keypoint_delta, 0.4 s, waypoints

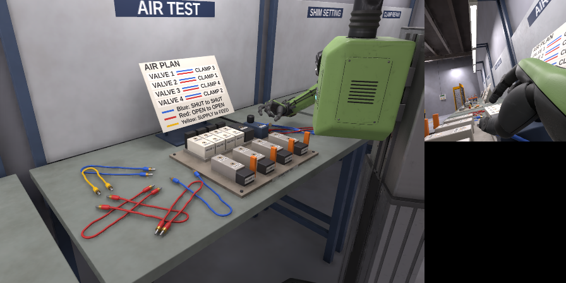R 266 402 1228, -31 32 -90, -75 -66 2, 10, tips 21 26 125, 21 68 126, 6 33 91, -13 86 121. Base. Camera 1361, 0 39 92, 100 0 0

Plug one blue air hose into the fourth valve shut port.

R504510498496503501489497502t500500500i500500500m500500500r500501500 B500500501
